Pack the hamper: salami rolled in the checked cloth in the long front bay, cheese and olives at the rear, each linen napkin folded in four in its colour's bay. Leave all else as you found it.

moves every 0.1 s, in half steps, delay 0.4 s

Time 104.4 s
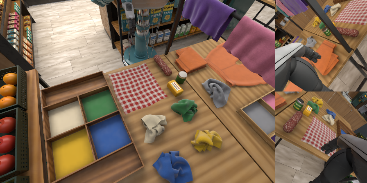C557 R493619444500600500518500402096t515488623i521606624m504606625e435602506 L578607474500600500482500598096t515512623i521394624m504394625e591614541

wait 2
B500498501
B500496501
B500495502
B500494503
B500493503
B500492503
B500491504
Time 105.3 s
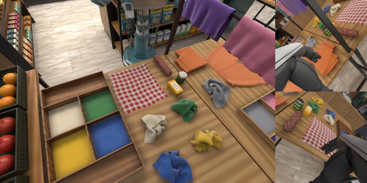C557 R492619443500600500519500402096t515488623i521606624m504606625e434602506 L577607474500600500481500598096t515512623i521394624m504394625e589614541

B500490504
B500490504
B500490504
B500491504
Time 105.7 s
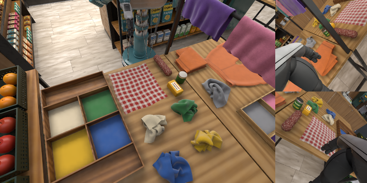C557 R490619442500600500520500402096t515488623i521606624m504606625e431602504 L575607474500600500480500598096t515512623i521394624m504394625e586614541

B500492504
B500492503
B500493503
B500495502
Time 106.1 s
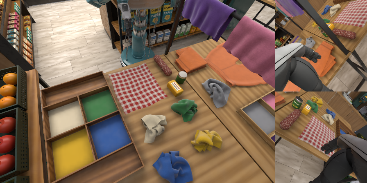C557 R487619441500600500521500402096t515488623i521606624m504606625e427602502 L572607474500600500479500598096t515512623i521394624m504394625e582614541

B500497501
hold
hold
hold
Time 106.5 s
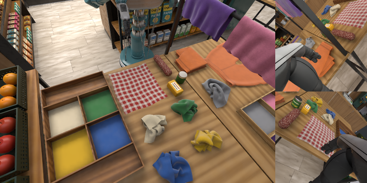C557 R485619440500600500522500402096t515488623i521606624m504606625e425602501 L569607474500600500478500598096t515512623i521394624m504394625e579614541

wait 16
B501498501
B501497501
hold
hold
hold
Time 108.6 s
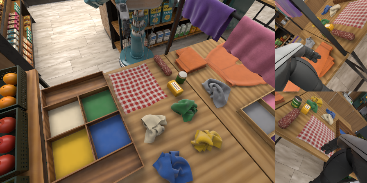C557 R485619440500600500522500402096t515488623i521606624m504606625e425602500 L569607474500600500478500598096t515512623i521394624m504394625e579614541

hold
hold
hold
hold
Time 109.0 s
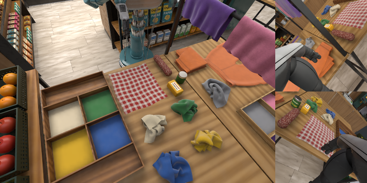C557 R485619440500600500522500402096t515488623i521606624m504606625e424602500 L569607474500600500478500598096t515512623i521394624m504394625e579614541

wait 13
L488502499e508498498
L472504499e518496495
L457506500e521494489
L445508499e519492484
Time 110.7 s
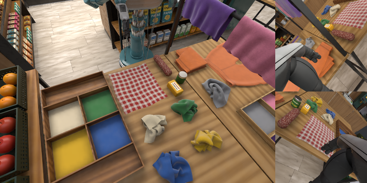C557 R485619440500600500522500402096t515488623i521606624m504606625e424602500 L569607474500600500478500598096t515512623i521394624m504394625e579614541

L442510497e509492482
L440510497e488496486
L441510499e469502489
L441510499
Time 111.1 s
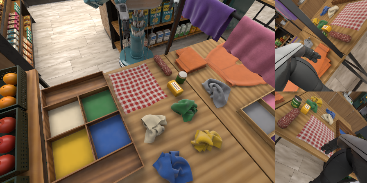C557 R485619440500600500522500402096t515488623i521606624m504606625e424602500 L560608474500600500478500598096t515512623i521394624m504394625e582613538

L440510497
L443508498
L453506497
L465506498
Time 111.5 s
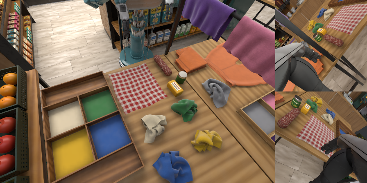C557 R485619440500600500522500402096t515488623i521606624m504606625e424602500 L548611473500600500478500597096t515512623i521394624m504394625e577612536

L482504500
hold
hold
L500500500
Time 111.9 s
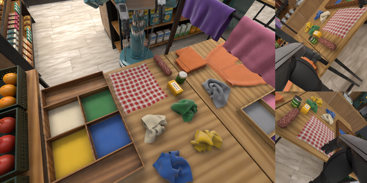C557 R485619440500600500522500402096t515488623i521606624m504606625e424602500 L537612473500600500478500598096t515512623i521394624m504394625e571612534

B501500500
B508496500
B521489500
B535483500
B544479500
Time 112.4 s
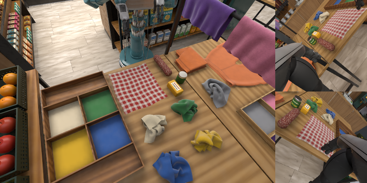C557 R485619440500600500522500402096t515488623i521606624m504606625e424602500 L537612473500600500478500598096t515512623i521394624m504394625e570612534

B546478500
B543479500
B534483499
B521490499
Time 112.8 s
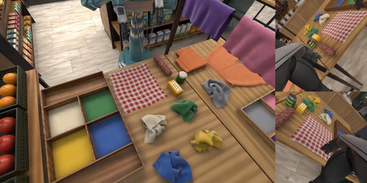C557 R481619425500600500522500402096t515488623i521606624m504606625e421602485 L533612458500600500478500598096t515512623i521394624m504394625e567612519

B507496500
B502495503
B506487506
B513476510
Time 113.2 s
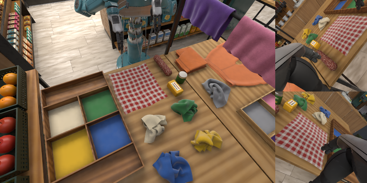C557 R477620407500600500522500402096t515488623i521606624m504606625e417602468 L529613440500600501478499598096t515512623i521394624m504394625e563612502

B518467513
B522460516
B526454519
B529449521
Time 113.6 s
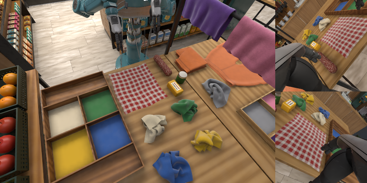C557 R475619403500600500524500403096t515488623i521606624m504606625e413602462 L526612437500600500476500597096t515512623i521394624m504394625e558612499

B530446522
B531444522
B532444523
B532445523
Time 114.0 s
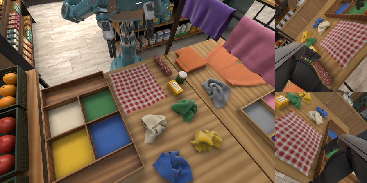C557 R467619389500600500528500404096t515488623i521606624m504606625e404602448 L516612426500600500472500596096t515512623i521394624m504394625e548612491

B530447522
B528450520
B525455518
B521461516
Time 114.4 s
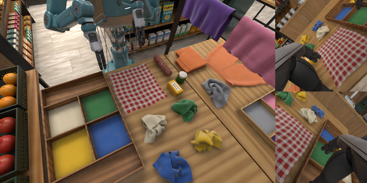C557 R455619367500600500535500406096t515488623i521606624m504606625e389602422 L502612407500600500465500594096t515512623i521394624m504394625e529612475

B517468513
B513476510
B509485506
B504494503
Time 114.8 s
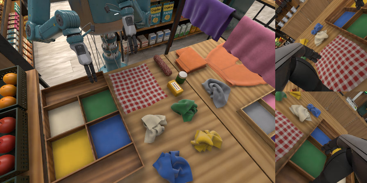C557 R447619346500600500541500409096t515488623i521606624m504606625e375602393 L491612389500600500459500591096t515512623i521394624m504394625e511612456

hold
hold
hold
hold
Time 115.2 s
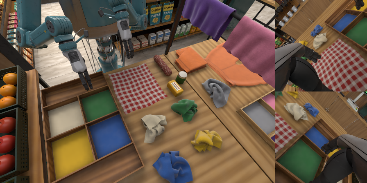C557 R444619339500600500543500410096t515488623i521606624m504606625e372602384 L488612383500600500457500590096t515512623i521394624m504394625e507612451

hold
hold
L508502503500492500500t500496501i500505501m500505500
L520506503500484500500
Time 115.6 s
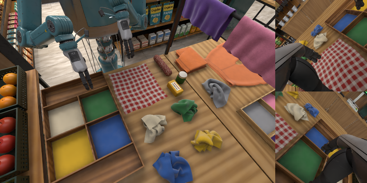C557 R445619339500600500543500410096t515488623i521606624m504606625e372602385 L488612383500600500457500590096t515512623i521394624m504394625e507612451

L531510507500476500500t500496501i500505501m500505500e484508517
L540514511500470500500t500494500i500504500m500505500e474510523
L542514512500466500500t500495501m500501500e475508522
L543514509500464500500t500484502i500510501m500505500e479506516
L543514509499466498500t500497500i500502500m500502500e481504512
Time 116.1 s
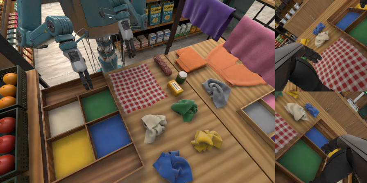C557 R445619339500600500543500410096t515488623i521606624m504606625e372602385 L491613384500600500450500586095t515508624i521399625m504398625e506613453

L541514510499466498500t500488501i500507501m500505500e485504510
L541514510500466500500t500507499i500496499m500499500e486502507
L543514509502466499500m500499500e487500505
L544514511502466499500i500495499e488500504
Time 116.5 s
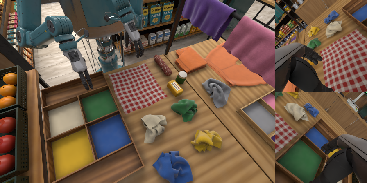C557 R445619339500600500543500410096t515488623i521606624m504606625e372602385 L500616386499600500430499571077t515497626i521407626m504403625e501615457

L541514510499466498500e490500503
L531510507499474498500e491500500
L515504503
hold
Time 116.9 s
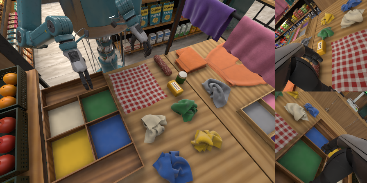C557 R445619339500600500543500410096t515488623i521606624m504606625e372602384 L508619388499600500416499554081t515500625i521405626m504403625e498615458

L500500500500500500500
hold
hold
L515506503500496500500
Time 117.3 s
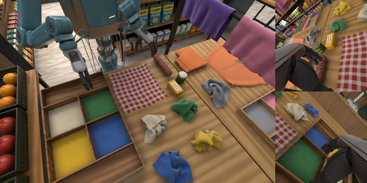C557 R445619339500600500543500410096t515488623i521606624m504606625e372602385 L514621389500600500407500538085t515503625i521404625m504403625e497615458

L532512506500490500500e524502508
L548520511500484500500e541502510
L560524512500480500500e538504512
L562526511500478500500e524504512
L557526511500476500500e516502510
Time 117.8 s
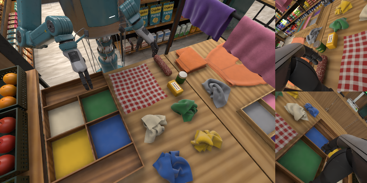C557 R445619339500600500543500410096t515488623i521606624m504606625e372602385 L516622390500600500407500536085t515503625i521404625m504403625e497615458

L549526513499478498500
L542524512499478498500
L535522511500474500500
L531520508500470500500
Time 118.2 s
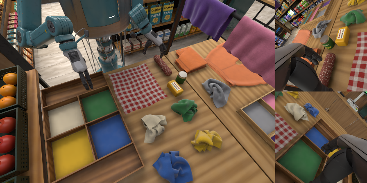C557 R445619339500600500543500410096t515488623i521606624m504606625e372602385 L530628393499600500402499519085t515503625i521404625m504403625e505616461

L528518510500468500500
L526518511500468500500
L524518512499468498500e508498489
L519518510500468500500e511496490
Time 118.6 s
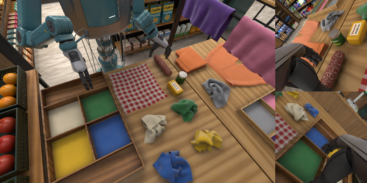C557 R445619339500600500543500410096t515488623i521606624m504606625e372602385 L538633395500600500400500500085t515503625i521404625m504403625e505615461

L516520510502468499500e500496487
L513524507502470499500
L506532503500478500500e496498493
L503540501500486500500e509500504
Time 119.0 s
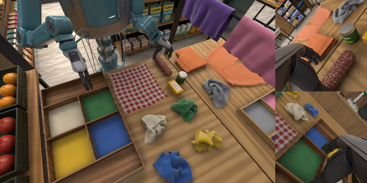C557 R445619339500600500543500410096t515488623i521606624m504606625e372602384 L544637397500600500403500476085t515503625i521404625m504403625e506615458

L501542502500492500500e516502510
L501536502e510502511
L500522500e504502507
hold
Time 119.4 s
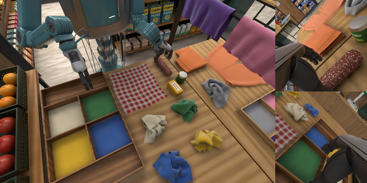C557 R445619339500600500543500410096t515488623i521606624m504606625e372602385 L545643398500600500409500459085t515503625i521404625m504403625e506614457

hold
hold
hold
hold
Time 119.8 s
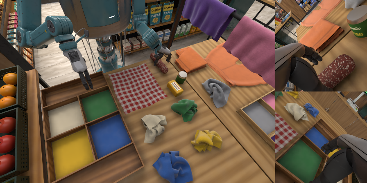C557 R445619339500600500543500410096t515488623i521606624m504606625e372602385 L545648398500600500409500458085t515503625i521404625m504403625e507615458

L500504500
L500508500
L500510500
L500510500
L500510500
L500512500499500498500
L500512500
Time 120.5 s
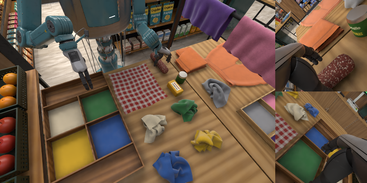C557 R445619339500600500543500410096t515488623i521606624m504606625e372602384 L545649398500600500409500458085t515503625i521404625m504403625e507615458

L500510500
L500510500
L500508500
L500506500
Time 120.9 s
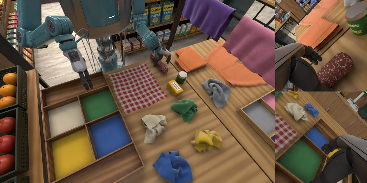C557 R445619339500600500543500410096t515488623i521606624m504606625e372602385 L545652398500600500409500458085t515503625i521404625m504403625e506615458

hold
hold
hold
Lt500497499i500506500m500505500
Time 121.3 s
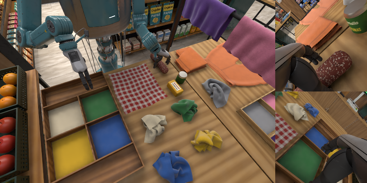C557 R445619339500600500543500410096t515488623i521606624m504606625e372602385 L545654398501600500409500458085t515503625i521404625m504403625e506615459

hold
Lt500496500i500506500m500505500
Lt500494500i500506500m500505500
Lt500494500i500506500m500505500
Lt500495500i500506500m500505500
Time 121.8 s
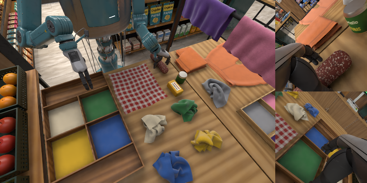C557 R445619339500600500543500410096t515488623i521606624m504606625e372602385 L545654398501600500409500458080t515501624i521407625m504406625e506615459

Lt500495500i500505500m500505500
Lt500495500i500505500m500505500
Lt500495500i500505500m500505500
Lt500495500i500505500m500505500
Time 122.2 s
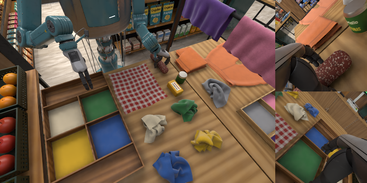C557 R445619339500600500543500410096t515488623i521606624m504606625e372602385 L545654398501600500409500458065t515494624i521415625m504413625e506615459

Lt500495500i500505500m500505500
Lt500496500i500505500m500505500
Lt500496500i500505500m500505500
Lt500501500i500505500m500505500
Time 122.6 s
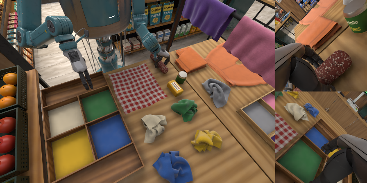C557 R445619339500600500543500410096t515488623i521606624m504606625e372602385 L545654398501600500409500458053t515489624i521422625m504419625e506615459

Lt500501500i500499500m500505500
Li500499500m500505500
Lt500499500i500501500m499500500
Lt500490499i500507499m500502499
